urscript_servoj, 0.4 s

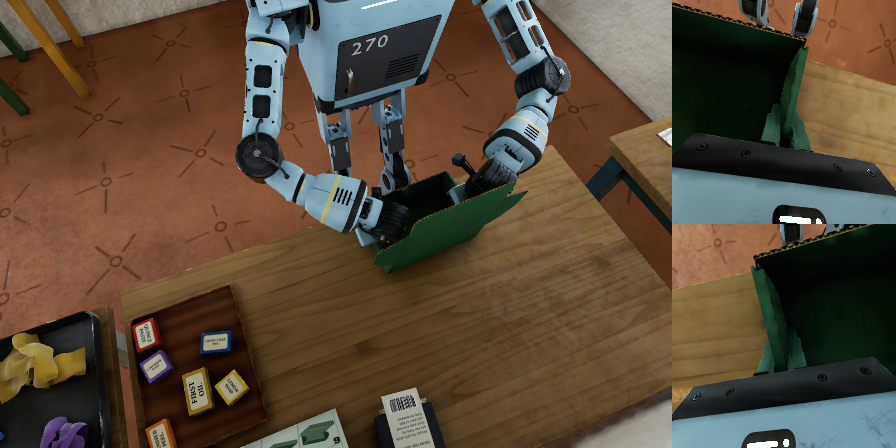R joints 75 29 -84 80 82 -91 48, 428 -172 23, -34 -2 -94, -5 100 0, 9. L joints 69 18 -73 77 76 -98 59, 418 83 40, -36 -2 -93, -4 100 0, 10. Torso joints 495. Base. Camera 870 -406 999, -46 14 -88, 35 94 -3
servoj([1.3036, 0.5007, -1.4718, 1.3881, 1.4272, -1.5909, 0.8398]) # right
rq_move(233) # right
servoj([1.2069, 0.3059, -1.2816, 1.3472, 1.3202, -1.7189, 1.0235]) # left
rq_move(231) # left
set_torso([0.495])
set_base([0.000, 0.000, 0.0000])

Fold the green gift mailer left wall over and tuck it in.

servoj([1.3016, 0.4902, -1.4734, 1.3623, 1.4357, -1.5977, 0.8297]) # right
rq_move(234) # right
servoj([1.2004, 0.2706, -1.2801, 1.2528, 1.3652, -1.7527, 0.9716]) # left
rq_move(235) # left
set_torso([0.494])
set_base([0.000, 0.000, 0.0006])
